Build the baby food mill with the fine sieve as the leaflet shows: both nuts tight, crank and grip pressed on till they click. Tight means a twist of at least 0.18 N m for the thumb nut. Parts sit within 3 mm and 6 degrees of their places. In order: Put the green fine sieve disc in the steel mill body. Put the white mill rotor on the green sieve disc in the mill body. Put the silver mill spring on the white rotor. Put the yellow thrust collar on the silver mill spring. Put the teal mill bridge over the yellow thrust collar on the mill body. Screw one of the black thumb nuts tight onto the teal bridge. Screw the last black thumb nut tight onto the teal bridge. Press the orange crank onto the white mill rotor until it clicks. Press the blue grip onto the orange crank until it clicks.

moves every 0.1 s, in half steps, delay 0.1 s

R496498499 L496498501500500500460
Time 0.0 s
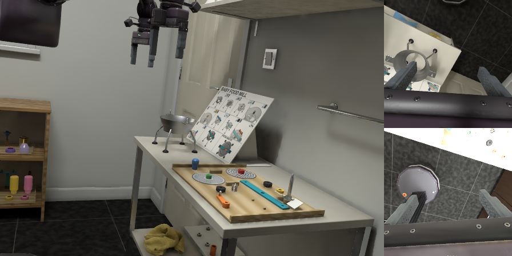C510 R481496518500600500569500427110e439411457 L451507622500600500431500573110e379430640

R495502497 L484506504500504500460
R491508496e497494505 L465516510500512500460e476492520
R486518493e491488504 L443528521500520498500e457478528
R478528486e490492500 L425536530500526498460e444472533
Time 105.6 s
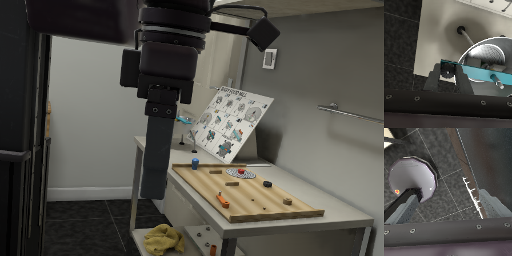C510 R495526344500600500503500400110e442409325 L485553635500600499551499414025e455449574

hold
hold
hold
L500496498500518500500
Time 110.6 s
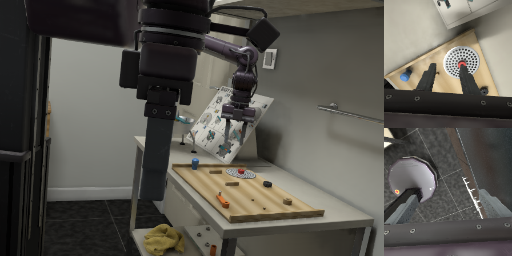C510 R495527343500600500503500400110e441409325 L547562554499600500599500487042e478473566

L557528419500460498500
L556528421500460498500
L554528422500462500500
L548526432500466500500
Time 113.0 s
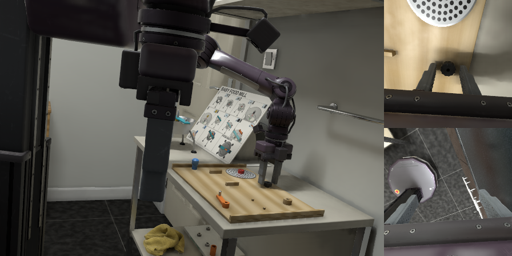C510 R495527343500600500503500400110e441409325 L572582521500600500590500543042e505487540

hold
L498498500502500500480
hold
L498498500
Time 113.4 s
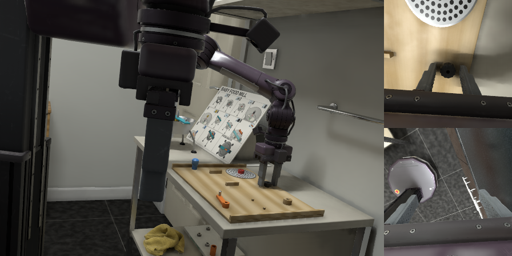C510 R495527343500600500503500400110e441409325 L572583521500600501591500543042e505488539

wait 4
L498498500500500500495
hold
hold
L495474505500496500500
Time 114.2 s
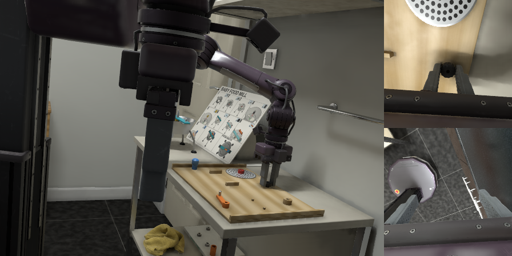C510 R495527343500600500503500400110e441409325 L572583522500600501591500543026e505488539

L487448513498490500500
L467444534498474500500
L446450558500456500500e451478565
L435456573500448500500e443460575
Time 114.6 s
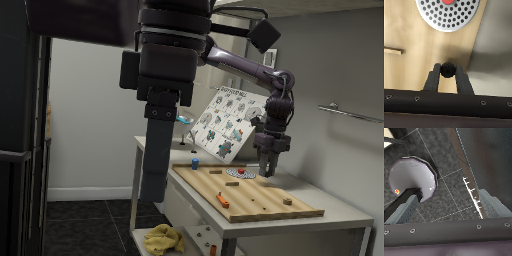C510 R495527343500600500503500400110e441409325 L569575525500600500586500552026e501486546

L429462576498444500500e440454571
L429466574498442500500e434462560
L428468572500444500500e432466551
L431466573500444500500e432462544
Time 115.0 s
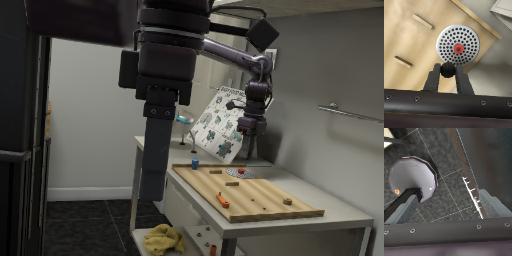C510 R495527344500600500503500400110e441409325 L554566541500600500557500582026e486477561

L431464573500444500500e433454540
L431464573498444500500
L431466573498442500500
L431466573500442500500
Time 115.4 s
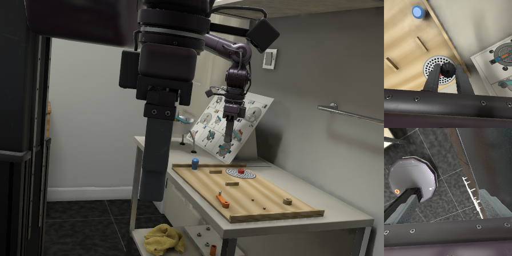C510 R495527343500600500503500400110e441409325 L538558557500600500517500599026e470466571

L431464573500444500500
L431464573500444500500
L432464571500444500500
L432466571500446500500
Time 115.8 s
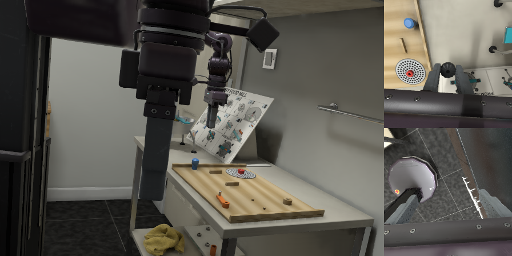C510 R495527344500600500503500400110e441409325 L523551573500600500473500596026e456450574

L436466568500448500500
L442470559500454500500
L452476548500462500500
L465482537500472500500
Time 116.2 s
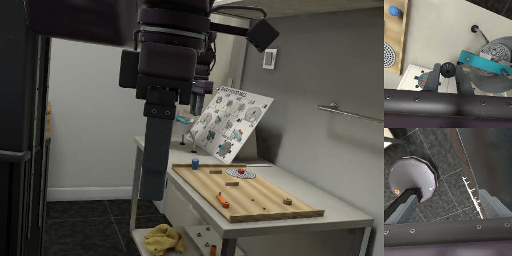C510 R495527344500600500503500400110e441409325 L509544588500600500438500578026e447436573

L477486524500480500500
L486492511
hold
L498500498500500500500
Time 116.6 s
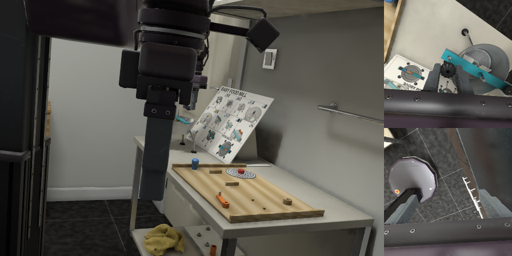C510 R495527344500600500503500400110e441409325 L504541594500600500426500567026e444432572

hold
L498498498
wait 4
L497500497
L497504497
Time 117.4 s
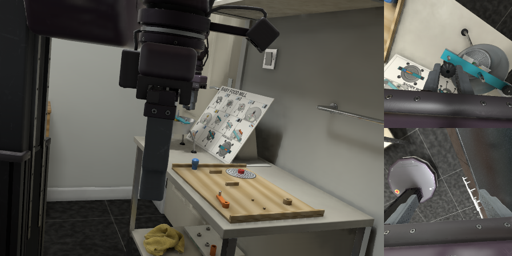C510 R495527344500600500503500400110e441409325 L504541594500600500426500567026e444432572

L498508498
L498510498
L496510499
L495510497
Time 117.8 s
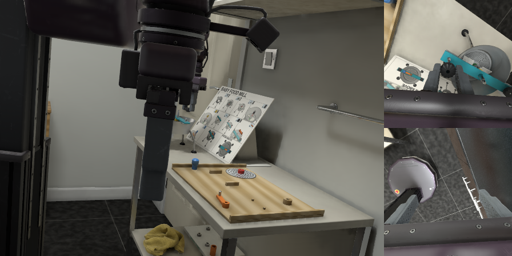C510 R495527344500600500503500400110e441409325 L503543594500600500426500567026e445432572

L495508497
L495508497
L498510498
L498510498
